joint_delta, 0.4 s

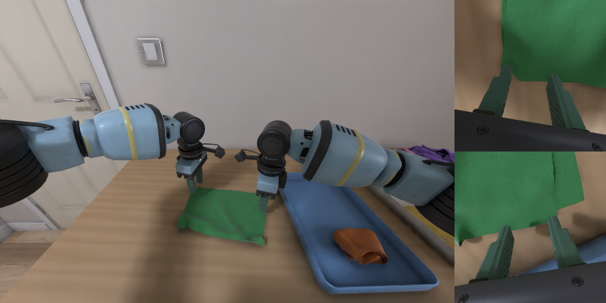R joints 126 27 -85 92 90 -95 -8, 557 -109 810, 0 0 -100, 96 -29 0, 40. L joints 139 17 -108 71 107 -82 -56, 622 104 811, 0 0 -100, -96 28 0, 40. Torso joints 256. Base. Head 0 32. Camera 248 0 1177, 85 0 -53, 0 -100 0

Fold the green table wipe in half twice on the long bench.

R473499490500476521540500 L472495495492481521517500 B500500500
